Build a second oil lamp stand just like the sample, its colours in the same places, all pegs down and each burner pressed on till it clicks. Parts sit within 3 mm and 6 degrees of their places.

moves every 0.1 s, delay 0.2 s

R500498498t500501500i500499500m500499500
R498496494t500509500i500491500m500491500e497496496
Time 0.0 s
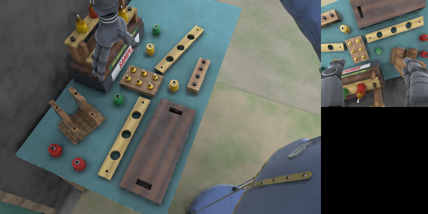C560 R462666395500600500433500426153t500408677i515590678m485590678e565570428

R496493488t500512500i500488500m500488500e495485488
R490496477t500511500i500489500m500489500e489478479
R484502467t500509499i500490499m500490499e482474469
R478508461t500507500i500489500m500489500e476473461
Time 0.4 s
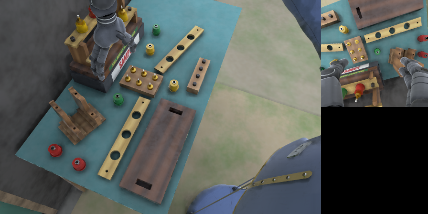C560 R461665392500600499433500426140t500418677i515580679m485580679e564567425

R474511460t500506500i500489500m500489500e472485463
R470513462500501501500t500506500i500489500m500489500e468503471
R466515464t500507500i500489500m500489500e465514474
R462514468500500501500t500507500i500489500m500489500
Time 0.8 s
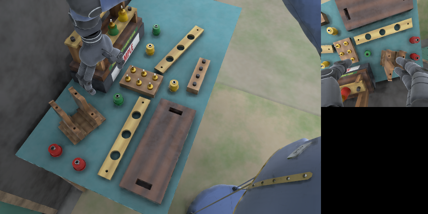C560 R451669376501600500433501426118t500427677i515567678m485567678e555556409

R460514472t500508500i500489500m500489500
R457513476t500508500i500489500m500489500
R455513481t500509500i500488500m500488500
R454513486t500509500i500488500m500488500e463524459
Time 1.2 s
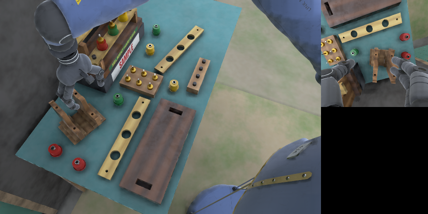C560 R434676363501600500433501426097t500436677i515554678m485554678e539562395

R453513491501501501500t500509500i500488500m500488500e464526455
R459514494t500509500i500489500m500489500
R470516497t500510500i500495500m500495500
R484513499t500511500i500496500m500496500
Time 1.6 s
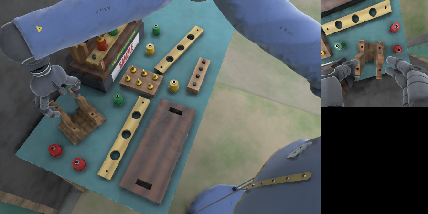C560 R414682357501600500432501427072t500446677i515541678m485541678e523572377

R495507501t500512500
R501503501t500501499i500498499m500498499
Rt500506499i500493499m500493499
R501499500500500501500i500499500m500499500
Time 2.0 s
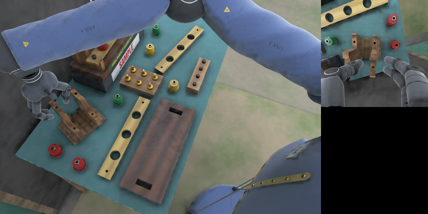C560 R407688357501600500432501427055t500459677i515536678m485536678e516580368

Rt500507499i500497499m500497499
Rt500512498i500494499m500494499
Rt500501500i500502500m500502500
hold
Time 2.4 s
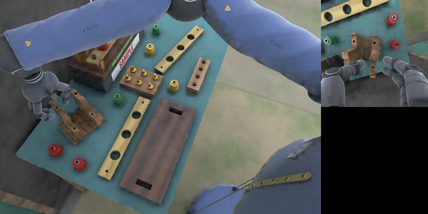C560 R407688357500600500432500427046t500464676i515532677m485532677e516580369

hold
Rt500498501
R502497499
hold
R502497499
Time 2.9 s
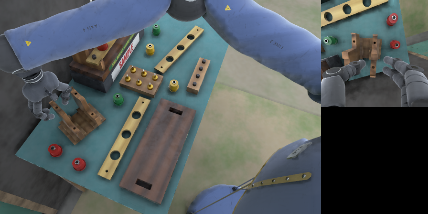C560 R407688357500600500432500427048t500464676i515534678m485534678e517580370

hold
hold
R501510500
R500522501
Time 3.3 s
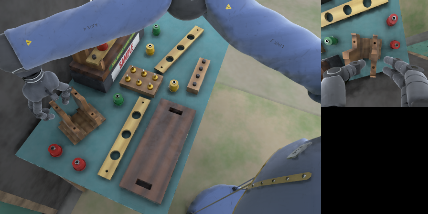C560 R407688357500600500432500427048t500464677i515534678m485534678e517579370

R500524502
R500520501
R501513500
R501506499
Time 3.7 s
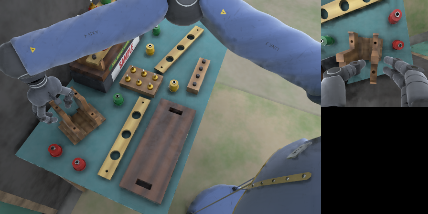C560 R407697358500600500432500427048t500464677i515534678m485534678e515584371

hold
R501499499
hold
hold
Rt500504500i500496500m500496500
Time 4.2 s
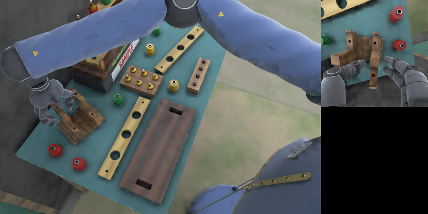C560 R407700358500600500432500427048t500464677i515534678m485534678e515587372

Rt500512500i500489500m500489500
Rt500512500i500489500m500489500
Rt500512500i500489500m500489500
Rt500511500i500489500m500489500
Rt500502499i500499500m500499500
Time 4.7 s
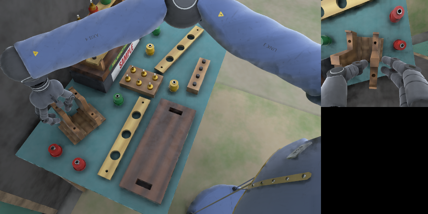C560 R407700358500600500432500427031t500473677i515527678m485527678e515587372

Rt500509497i500493498m500493498
Rt500517492i500488495m500488495
R501498499t500523490i500482493m500482493
R501493499
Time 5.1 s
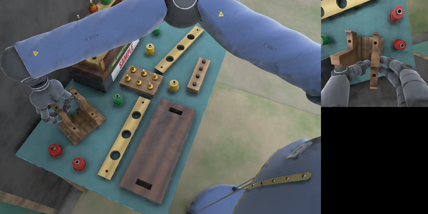C560 R407700358500600500432500427017t500481676i515520678m485520678e515587372

R502487499i500482493m500482493
R502478499e501490494
R504472497500499500500
R515474488500497500500
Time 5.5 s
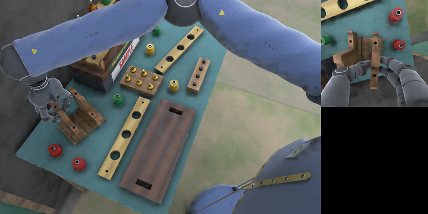C560 R407697358500600500432500427014t500482675i515519677m485519677e515586372

R530481477500496500500
R539488471500495500500e518480521
R542494468500495500500e517484520
R543497466500494499500e515488518
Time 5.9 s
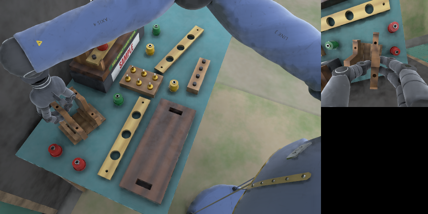C560 R416688351499600501436500424014t500482675i515519677m485519677e520576376

R543497466499494499500e513490516
R543497466499494499500e512491514
R543497466499494499500e510493511
R543497466499494499500e508495509
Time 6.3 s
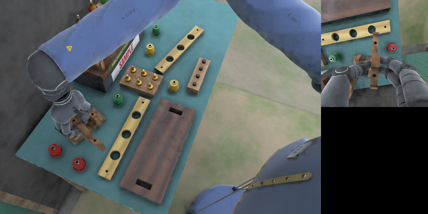C560 R434687337499600501442500418014t500482675i515519677m485519677e528568384

R542497465499495499500e507495507
R542497466500495499500e505496504
R542497466500494499500e504496503
R543497465499494499500e503496501
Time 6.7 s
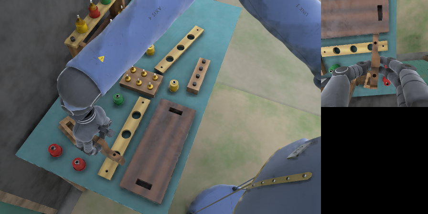C560 R453686323499600501450500414014t500482675i515519677m485519677e533564389

R542497466499494498500e502497499
R542498465500494499500e500498497
R540498467500495499500e498498496
R534503472499496499500e496502496
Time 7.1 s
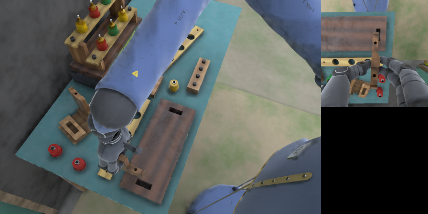C560 R472686309499600501458500409014t500482675i515519677m485519677e535561389

R523508480499497499500
R512510490
R504507496
R500503499
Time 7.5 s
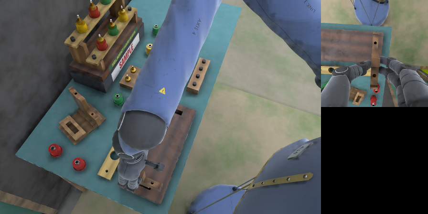C560 R485688299499600500463500407014t500482675i515519677m485519677e534561387

R500500499
hold
hold
hold
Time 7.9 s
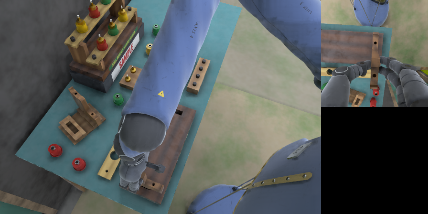C560 R486690298500600500463500407014t500482675i515519677m485519677e533563387

hold
hold
R499499499
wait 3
R501502500499499500500
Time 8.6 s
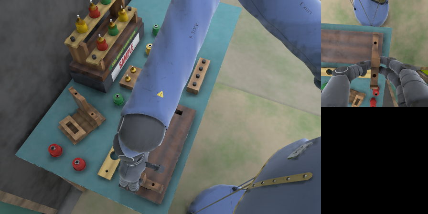C560 R485691298500600500463500407014t500482675i515519677m485519677e533563387

R502506502498499500500
R501507502
R500506500
R501506498
R501506498
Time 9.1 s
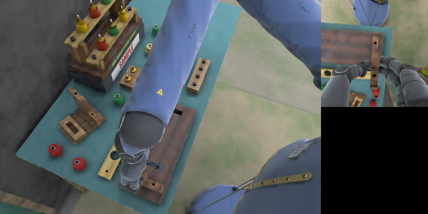C560 R485693299500600498464498407014t500482675i515519677m485519677e533565389

R500506499
R500506499
R501504499
R501502499
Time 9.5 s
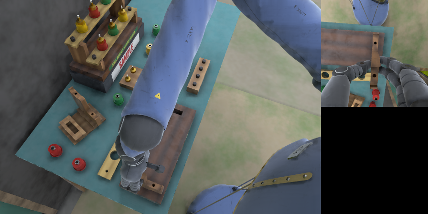C560 R485697299500600498464498407014t500482675i515519677m485519677e531568389

hold
R500500499
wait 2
R500501499t500510496i500491497m500491497
Rt500501500i500499500m500499500
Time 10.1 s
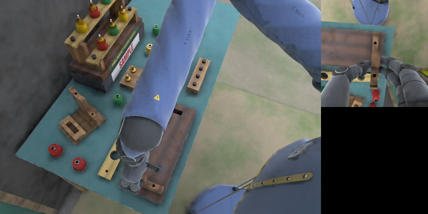C560 R485698299500600498464498407015t500482676i515519677m485519677e531569390

Rt500498500i500501500m500501500
Rt500498500i500503500m500503500
R501500499t500497500i500504500m500504500
Rt500491500i500509500m500509500
Rt500485500i500513500m500513500
hold
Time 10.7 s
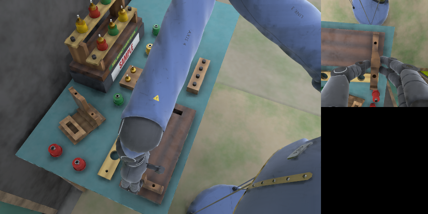C560 R486699299500600498464498407022t500479676i515522678m485522678e531569390

Rt500492500
hold
R500495499e502496499
R500487499
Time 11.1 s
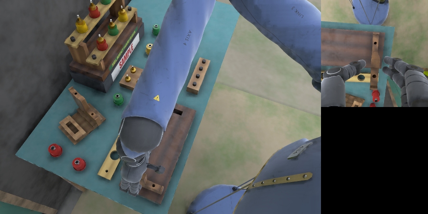C560 R486699299500600498464498407047t500465676i515534678m485534678e531569390

R499477501
R495466506500501500500
R488463514500502500500
R479468525500504500500e516483508
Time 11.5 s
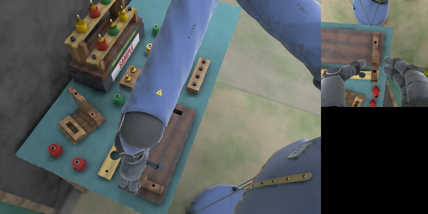C560 R485692300500600498464498407048t500464676i515534678m485534678e533566390

R472476534501505500500
R468484538501505500500
R466490540501505500500
R466495540501506500500e503502506
